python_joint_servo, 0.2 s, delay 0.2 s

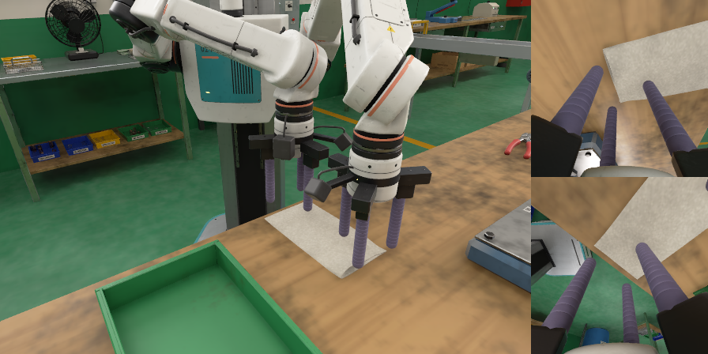R joints 115 -18 63 59 103 90 85, 565 246 855, 0 0 -100, 70 71 0, 70. L joints 136 13 -2 78 9 -67 -32, 690 372 853, 0 0 -100, -70 -71 0, 70. Torso joints 591. Camera 1143 314 1198, -87 -18 -46, -19 98 -3
right.servo_j([2.006, -0.321, 1.100, 1.037, 1.791, 1.568, 1.482])
right.gripper.move(0.070)
left.servo_j([2.369, 0.232, -0.044, 1.359, 0.155, -1.171, -0.566])
left.gripper.move(0.070)
torso.move(0.591)

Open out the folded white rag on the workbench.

right.servo_j([1.977, -0.323, 1.089, 1.043, 1.781, 1.537, 1.502])
left.servo_j([2.341, 0.233, -0.042, 1.366, 0.142, -1.128, -0.578])
